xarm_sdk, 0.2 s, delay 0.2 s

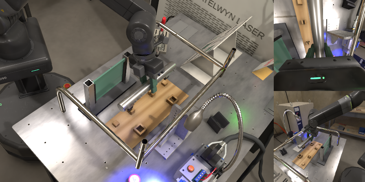R 527 403 165, 26 12 -96, 88 38 29, 31. Camera 991 89 888, -51 30 -80, 40 91 8
arm.set_servo_cartesian([527.2, 403.1, 165.5, 163.2, 0.0, 113.6])
arm.set_gripper_position(242)

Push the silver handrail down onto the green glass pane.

arm.set_servo_cartesian([468.2, 344.0, 216.8, 163.7, 0.0, 114.0])
arm.set_gripper_position(167)
